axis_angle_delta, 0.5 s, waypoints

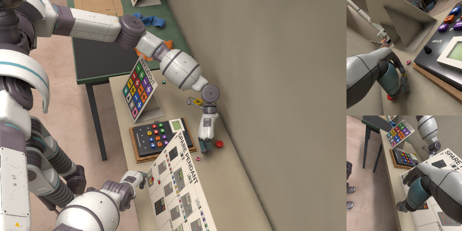R 310 -293 877, 4 5 -100, 58 81 6, 70, tips 21 13 153, 30 103 155, 6 104 155. L 672 -98 791, 9 -24 -97, 39 90 -19, 3, tips 25 -40 133, 27 -71 136, 9 -54 84. Base. Camera 275 -1005 2094, 17 65 -74, 97 -24 1

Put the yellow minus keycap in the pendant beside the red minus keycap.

right position: 0.0 0.0 0.0; thumb: 0.0 0.0 0.0; index: 0.0 0.0 0.0; middle: 0.0 0.0 0.0
left position: -4.1 3.7 6.5; rotation: 0.40 -0.01 0.92 13.8; gripper: 0.0; thumb: 0.0 -1.0 -0.4; index: 0.2 1.0 -0.5; middle: 0.0 -0.1 -0.4
